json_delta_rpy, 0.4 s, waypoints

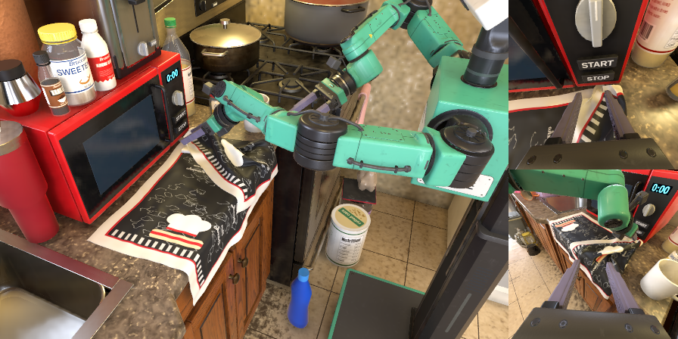R 432 39 124, 61 63 -49, 72 -70 0, 50. L 716 100 40, 78 0 -63, 0 -100 0, 43. Camera 202 842 622, 31 -72 -62, -92 -39 0

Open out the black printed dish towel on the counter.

{"right": {"position": {"x": -0.2, "y": 0.1, "z": 0.0}}, "left": {"position": {"x": 15.0, "y": 0.2, "z": -21.6}, "rotation": {"roll": 0.2, "pitch": 0.2, "yaw": -0.1}, "grip": 0.65}}
